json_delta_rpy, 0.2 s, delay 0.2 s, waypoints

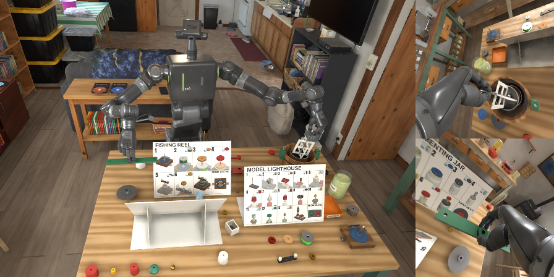R 499 -395 290, 5 -2 -100, 98 -20 5, 21, tips 15 27 124, 24 61 126, 7 64 125, -10 43 56, -22 42 51. L 498 563 319, -21 -10 -97, -87 -43 24, 0, tips 16 -40 124, 24 -52 126, 7 -55 125, -10 -41 60, -22 -40 54. Base. Camera 1568 -361 1161, -78 24 -58, 25 97 6

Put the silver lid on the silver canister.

{"right": {"position": {"x": -0.4, "y": 0.1, "z": 0.7}, "rotation": {"roll": 0.4, "pitch": 0.1, "yaw": 0.2}, "grip": 0.07, "thumb": {"thumb_x": 1.2, "thumb_y": 18.0, "thumb_z": -5.7}, "index": {"index_x": -1.0, "index_y": -8.4, "index_z": -3.1}, "middle": {"middle_x": -1.5, "middle_y": -8.4, "middle_z": -3.1}, "ring": {"ring_x": -0.3, "ring_y": -0.6, "ring_z": 0.1}, "little": {"little_x": 0.4, "little_y": 0.0, "little_z": -0.1}}, "left": {"position": {"x": -2.1, "y": -0.5, "z": -6.6}, "rotation": {"roll": 0.4, "pitch": -0.4, "yaw": 0.1}, "grip": 0.01, "thumb": {"thumb_x": -0.7, "thumb_y": -3.8, "thumb_z": -1.3}, "index": {"index_x": -0.5, "index_y": 1.6, "index_z": -0.6}, "middle": {"middle_x": -0.2, "middle_y": 3.1, "middle_z": -1.8}, "ring": {"ring_x": -0.1, "ring_y": -0.4, "ring_z": 0.5}, "little": {"little_x": 0.2, "little_y": 0.0, "little_z": -0.1}}, "base": {"forward": 0.1, "left": -0.4, "turn_left": 0.0}}
